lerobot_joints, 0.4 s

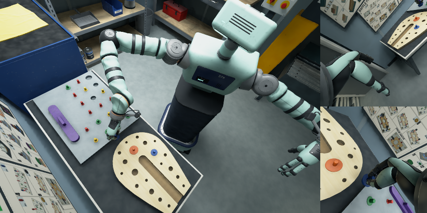R joints 83 91 -80 116 73 -62 86, 548 -341 107, -1 0 -100, 99 -14 -1, 5, tips 12 29 104, 18 46 105, 3 46 106. L joints 51 80 8 119 131 -118 61, 460 306 322, 0 0 -100, -91 42 0, 81, tips 13 10 103, 18 -89 104, 3 -90 105. Torso joints 153. Base. Camera 743 -134 794, -54 -8 -84, -34 93 13
{"right_j1.pos": 82.6, "right_j2.pos": 91.0, "right_j3.pos": -80.1, "right_j4.pos": 116.0, "right_j5.pos": 72.5, "right_j6.pos": -61.7, "right_j7.pos": 86.4, "right_grip.pos": 6, "right_thumb_x.pos": 12.0, "right_thumb_y.pos": 28.5, "right_thumb_z.pos": 104.4, "right_index_x.pos": 18.1, "right_index_y.pos": 45.8, "right_index_z.pos": 105.0, "right_middle_x.pos": 3.1, "right_middle_y.pos": 45.8, "right_middle_z.pos": 105.5, "left_j1.pos": 50.8, "left_j2.pos": 79.8, "left_j3.pos": 8.1, "left_j4.pos": 119.1, "left_j5.pos": 130.9, "left_j6.pos": -117.9, "left_j7.pos": 61.4, "left_grip.pos": 100, "left_thumb_x.pos": 12.7, "left_thumb_y.pos": 10.3, "left_thumb_z.pos": 103.3, "left_index_x.pos": 17.8, "left_index_y.pos": -89.0, "left_index_z.pos": 104.3, "left_middle_x.pos": 3.4, "left_middle_y.pos": -89.5, "left_middle_z.pos": 105.2, "t1.pos": 152.9, "forward.pos": 0.0, "left.pos": 0.0, "turn_left.pos": 0.0}

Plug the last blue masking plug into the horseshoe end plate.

{"right_j1.pos": 86.6, "right_j2.pos": 76.0, "right_j3.pos": -78.4, "right_j4.pos": 106.5, "right_j5.pos": 75.5, "right_j6.pos": -66.2, "right_j7.pos": 83.4, "right_grip.pos": 0, "right_thumb_x.pos": 12.0, "right_thumb_y.pos": 35.6, "right_thumb_z.pos": 102.1, "right_index_x.pos": 17.1, "right_index_y.pos": 42.8, "right_index_z.pos": 104.0, "right_middle_x.pos": 4.1, "right_middle_y.pos": 41.8, "right_middle_z.pos": 103.5, "left_j1.pos": 50.6, "left_j2.pos": 79.8, "left_j3.pos": 8.2, "left_j4.pos": 119.2, "left_j5.pos": 130.9, "left_j6.pos": -117.9, "left_j7.pos": 61.4, "left_grip.pos": 100, "left_thumb_x.pos": 12.7, "left_thumb_y.pos": 10.3, "left_thumb_z.pos": 103.3, "left_index_x.pos": 17.8, "left_index_y.pos": -89.0, "left_index_z.pos": 104.3, "left_middle_x.pos": 3.4, "left_middle_y.pos": -89.5, "left_middle_z.pos": 105.2, "t1.pos": 153.0, "forward.pos": 0.0, "left.pos": 0.0, "turn_left.pos": 0.0}
